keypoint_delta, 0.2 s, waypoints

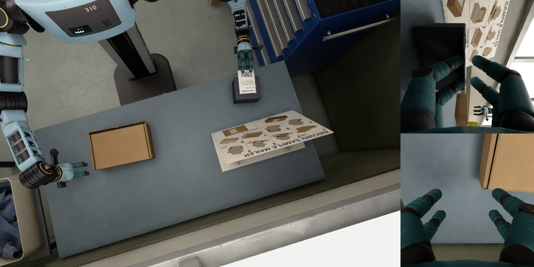R -508 943 -39, 0 100 0, 96 0 28, 70, tips 18 -43 131, 19 43 131, -19 43 131, -19 -43 131. L 218 1033 428, 6 -1 -100, 0 -100 1, 11, tips 18 14 131, 19 -13 131, -19 -9 129, -19 13 131. Base. Camera 1110, 0 99 13, 100 0 0

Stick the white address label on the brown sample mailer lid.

R500500499496501500505500502t500500500m500500500r500500500 L500501498500495499500504499t500500500i500499500m500490504r500502501 B500500500
